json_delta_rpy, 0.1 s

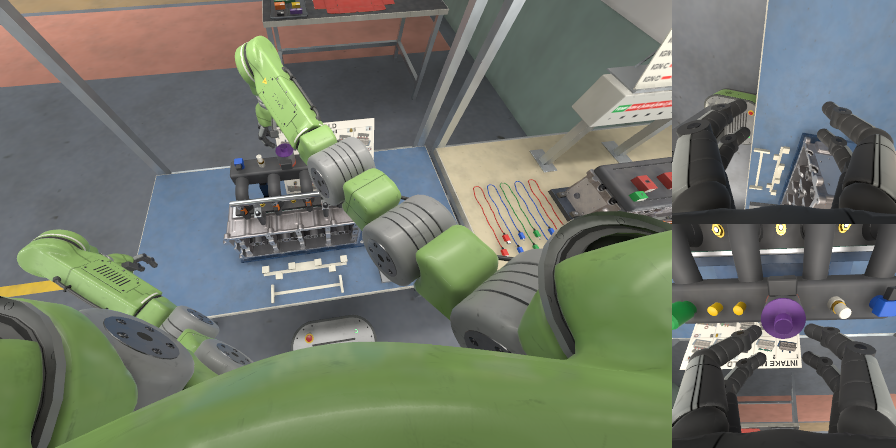R 688 77 394, 18 0 -98, 0 100 0, 47, tips 19 -32 146, 18 31 147, -18 30 146, -18 -30 147. L 335 518 237, 0 -1 -100, 98 18 0, 84, tips 18 50 146, 18 -50 147, -18 -50 147, -18 50 147. Base. Camera 97 -6 939, 45 -7 -89, -14 -99 0

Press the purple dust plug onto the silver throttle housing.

{"right": {"position": {"x": -0.6, "y": -2.8, "z": 14.4}, "grip": 0.47}, "left": {"grip": 0.67}}
